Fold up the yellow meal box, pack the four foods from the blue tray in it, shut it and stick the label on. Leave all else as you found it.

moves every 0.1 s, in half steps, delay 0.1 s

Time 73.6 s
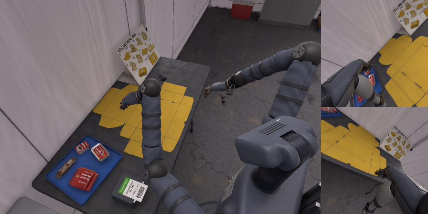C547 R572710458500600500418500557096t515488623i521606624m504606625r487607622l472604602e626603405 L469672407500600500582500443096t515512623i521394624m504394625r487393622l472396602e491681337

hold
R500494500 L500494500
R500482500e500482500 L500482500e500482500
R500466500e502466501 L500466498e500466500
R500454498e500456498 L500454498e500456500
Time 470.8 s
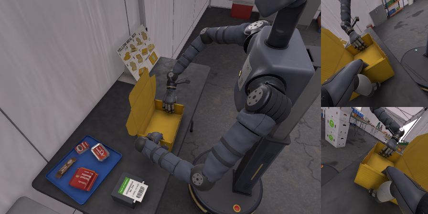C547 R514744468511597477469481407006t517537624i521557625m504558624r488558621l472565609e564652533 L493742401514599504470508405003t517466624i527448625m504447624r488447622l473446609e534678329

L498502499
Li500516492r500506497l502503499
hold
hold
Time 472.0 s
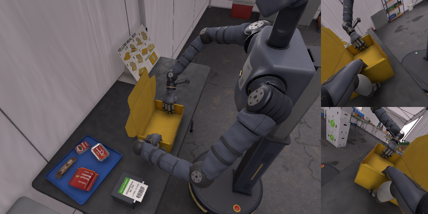C547 R514743467511597478470482406006t517536624i521557625m504558624r488558621l472565609e563652532 L493744401520598508470513406005t516467624i521448625m504447624r488447622l473447609e533679333

L497534497t501484495
L499540496
L499542494t500484495
L499542494
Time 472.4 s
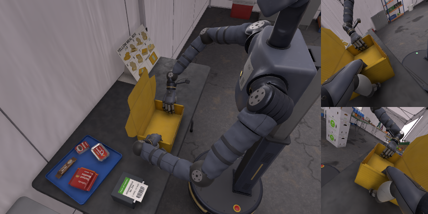C547 R514743467512597477470482406006t517536624i521557625m504558624r488558621l471565609e563652532 L493744401519598509470515406005t517468624i520448625m504448624r488448621l473447609e533679333

L499544494
Rt504514495
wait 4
Rl501500500
hold
hold
Rt505514495
hold
Rl501500500
hold
Rt502507498i500497499 Lt500492498i500503499m500501500r500501500
Rt499500500i500499500l499500500 Lt501500500i500501500m500501500r500501500
Rt500498500i500502500m500502500r500502500l500501500 Lt500501500i500498500m500498500r500498500l500498500
Rt501497500i500503500m500503500r500503500l500503500 L499544494496496484500t500502500i500497500m500496501r500496500
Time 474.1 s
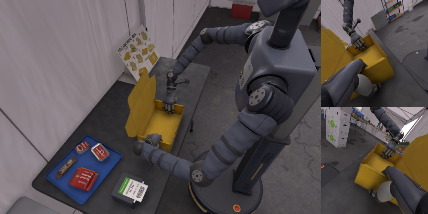C547 R514743467512597477469482407007t516536624i521557625m504558624r488558621l472566609e563652532 L493745402519598509470515406005t517469624i521448625m505448623r488448621l473447609e533680333

Rt501497500i500504500m500505500r500505500l500504500 Lt499504500i500496500m500495501l500495500
Rt500492500i500509500m500508501r500509500l501506500 Lt498509500i500488500m500491500r499486501l499489500
Rt499485500i500517500m500514501r500512500l500515501 Lt497519500i500485500m500478501r499479501l500480500
Rt499486500m500513501r500510500l502516500 Lt496524500i500481500m500477501r499473500l500481500
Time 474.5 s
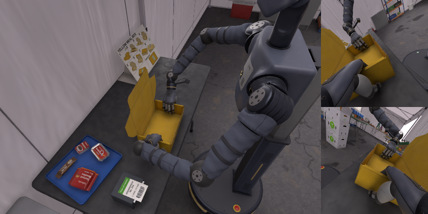C547 R514743467513596476469481407016t517531624i521562625m504563624r488563621l471570609e563652532 L492745402518598510470515406011t518469623i521443625m505445623r488443621l472441609e533680333

Rm500509500r500510500l503513499 Lt495525501m500482502r501481499l501486500
Rm500504500l503509498 Lt495526501m500494501r501495500
Rl503505499 Lt494526501r501503500
Rm500501500 Lt494527501i500499500m500502500
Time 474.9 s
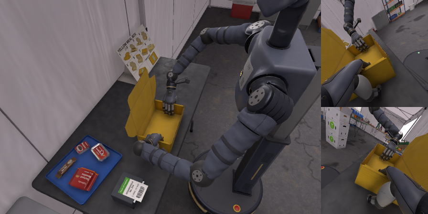C547 R514743467513596476469481407043t515518624i521577625m504576625r488576621l473588608e563652532 L492745402518598510471515406039t517476622i521424625m504421625r488418621l472422609e533680333

R502510508l501502499 L499534488
R502494508l501500500 L497520488t494526500
R500470506500506498500l500499500 L497500488t495526500
R495444503503508503500l500497501 L497476488498498492500
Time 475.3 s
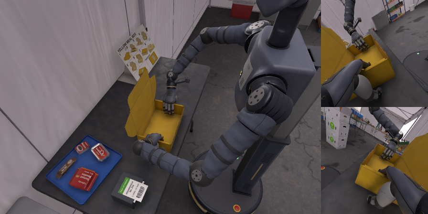C547 R515742468514596476468481407045t515517624i521577625m504577625r488577621l474592607e564651533 L492744402520598509471515405047t515485623i521424625m504423625r488422621l472421609e533680333

R499424502506506507500l501496501 L498448492500496500500t498510499
R505412505509502510500l499492501 L501428496501496506500t503486502
R509412512509502510500l500492501 L503422495500498508500t504480502
R506414517509504510500l498495501 L500422494499500511500t504480501
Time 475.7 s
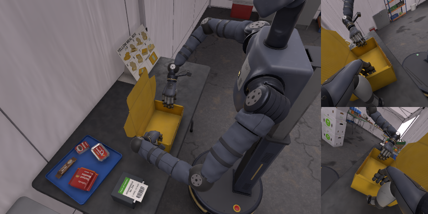C547 R514727469508598480466484407045t515517624i521577625m504577625r488577621l474587609e566637540 L491734400519598508473513405065t511503623i521424625m504423625r488422621l472421609e533677327

R504420526508508506500l499496500 L496424493499500511500t502489500
R503424536506516500500 L497430488499500511500
R504426549506520499500 L500438484499496511500
R508428558506522499500 L503444479498492509500
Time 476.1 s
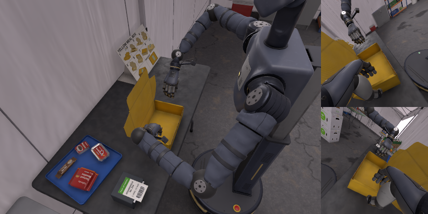C547 R514708475502599486460488409045t515517624i521577625m504577625r488577621l472579609e573621546 L491718398511599507472509404046t515484624i521424625m504423625r488422621l472421609e533671320

R507432560506522499500e570474526 L505448470498488507500
R499432560506522499500e569490522 L503450462496488507500
R493430555506522499500e555484513 L501452456496488507500
R488426544506522499500 L501454448498488507500
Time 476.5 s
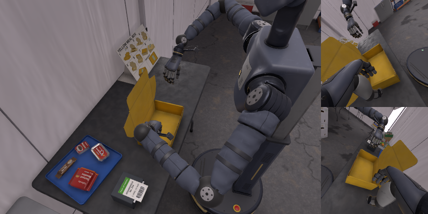C547 R515690490500600490443492418045t515517624i521577625m504577625r488577621l472579609e591612552 L491704391502600505480505402045t515484624i521423625m504423625r488422621l472421609e537663308

R485424539505522497500 L501458440498486507500
R484422535505524495500 L501462432496486507500e533444442
R483420531505526495500 L501466423496488507500
R480418528505528497500 L502468417498488507500
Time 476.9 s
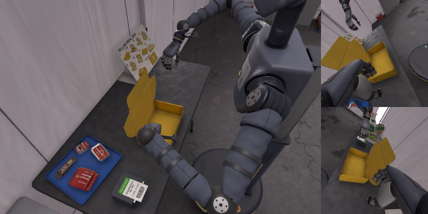C547 R513676497501600494431496428045t515517624i521577625m504577625r488577621l472579609e596608552 L491696379497600502489502401045t515484624i521423625m504423625r488422621l472421609e542655299

R478420526503526497500 L503474415498488507500
R477426524503524497500 L505480414498488507500
R478436520503520497500 L506486424497490505500
R483450515503516497500 L504492441497492503500
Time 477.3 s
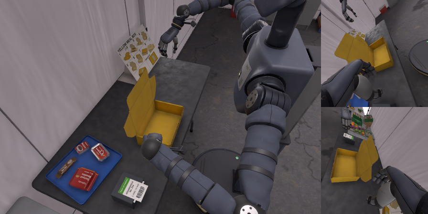C547 R508656504503600496417500445045t515517624i521577625m504577625r488577621l472579609e598602551 L491689358491600500499500400045t515484624i521423625m504423625r488422621l472421609e555632285

R488468509501510498500 L501496463499496502500
L500498484
hold
R500502500
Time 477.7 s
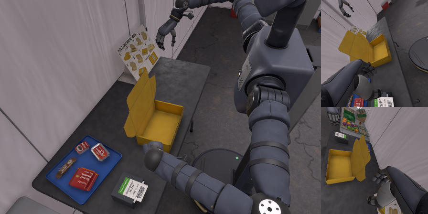C547 R506650506504600497413502450045t515517624i521577625m504577625r488577621l472579609e597600551 L491688351489599499502499400045t515484624i521423625m504423625r488422621l472421609e556622283

hold
hold
hold
R502500500 L503500497
hold
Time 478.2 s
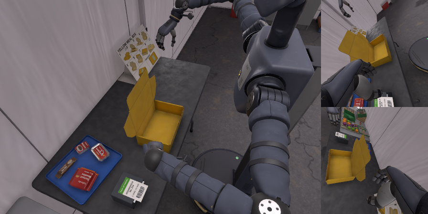C547 R506651506504600497414502450045t515517624i521577625m504577625r488577621l472579609e597600551 L491688351489599499502499400045t515484624i521423625m504423625r488422621l472421609e556623283

R502500500
hold
hold
hold
B500500506
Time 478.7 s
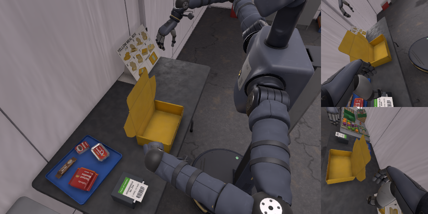C547 R506651505504600497414502450045t515517624i521577625m504577625r488577621l472579609e597600551 L492688351489599499502499400045t515484624i521423625m504423625r488422621l472421609e556621283

B501500517
B502500530
R497500497e497490497 B503500542
L499500496 B503500552
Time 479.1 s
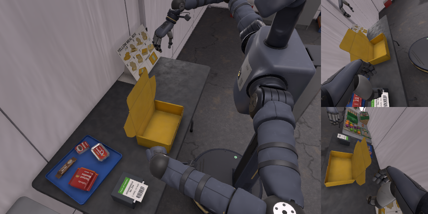C547 R500651499504600497417502444045t515517624i521577625m504577625r488577621l472579609e590600550 L496688344489599498508499400045t515484624i521423625m504423625r488422621l472421609e562621281

L501500496 B503500560
R501500498 B504500566
L502500500500498500500 B505500572
R500500498 L500500500 B505500575
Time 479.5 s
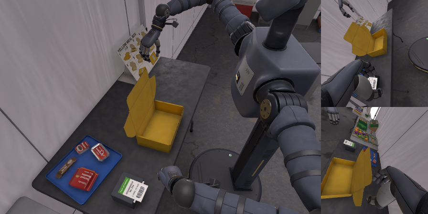C547 R484651476505600498429502430045t515517624i521577625m504577625r488577621l472579609e565599544 L509688323490599496527499404045t515484624i521423625m504423625r488422621l472421609e585620274

B505500577
B504500576
B504500573
B504500568
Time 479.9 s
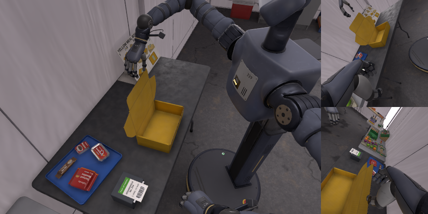C547 R470651445505600499447502415045t515517624i521577625m504577625r488577621l472579609e533599530 L530688302492599494549499413045t515484624i521423625m504423625r488422621l472421609e615620272

B504500561
B504500552
R499500502 B503500542
L499500502 B502500532
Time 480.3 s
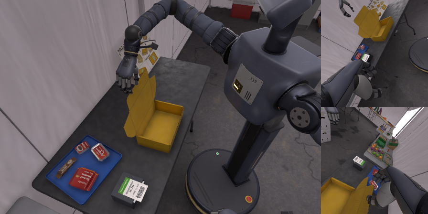C547 R465651418505600500464502407045t515517624i521577625m504577625r488577621l472579609e508599510 L551688288493599492565499424045t515484624i521423625m504423625r488422621l472421609e644620276

R501498504 B501500520
L500498502498502500500 B502500508
R501500504 L499498502 B509500501
B523500499
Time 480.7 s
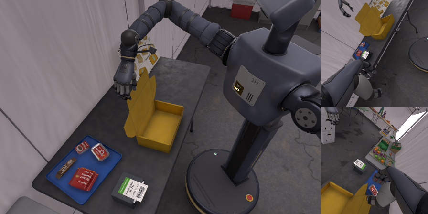C547 R465650412505600500468502405045t515517624i521577625m504577625r488577621l472579609e504599506 L555688286493599491567499426045t515484624i521423625m504423625r488422621l472421609e648620278

B538500500
B548500501
B552500502
B551500502
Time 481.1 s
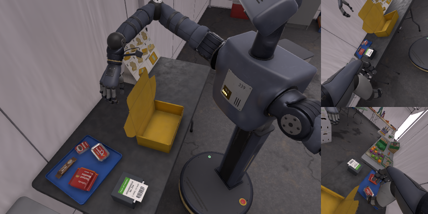C547 R446651403505600500467502406045t515517624i521577625m504577625r488577621l472579609e486599498 L536688277493599491567498426045t515484624i521423625m504423625r488422621l472421609e630621268

B543500501
R508496506 B530500501
B515500500
B504500496
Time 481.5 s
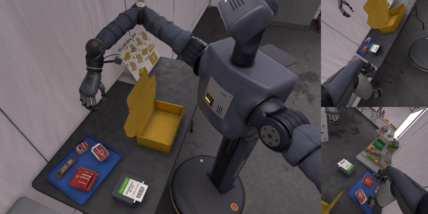C547 R433651397505600500468502405045t515517624i521577625m504577625r488577621l472579609e474599492 L524688271493599492567498426045t515484624i521423625m504423625r488422621l472421609e619621263

B500500488
B500500477
L496500501 B501500467
R492504502 B502500459
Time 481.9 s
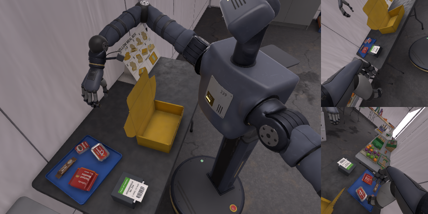C547 R434650405505600500462502407045t515517624i521577625m504577625r488577621l472579609e479599497 L517688274492599492563499422045t515484624i521423625m504423625r488422621l472421609e610621260

B502500452
B503500445
R505498503 L502498501 B503500438
B503500432
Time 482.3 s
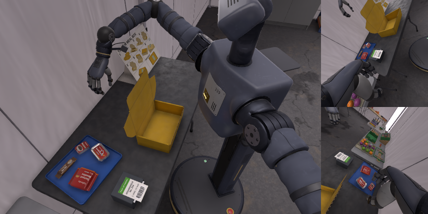C547 R436651428505600499447502415045t515517624i521577625m504577625r488577621l472579609e496599511 L497688285491599493549498413045t515484624i521423625m504423625r488422621l472421609e585622255

L499500502 B503500428
L499500502 B504500424
R500500502 B504500422
B504500420
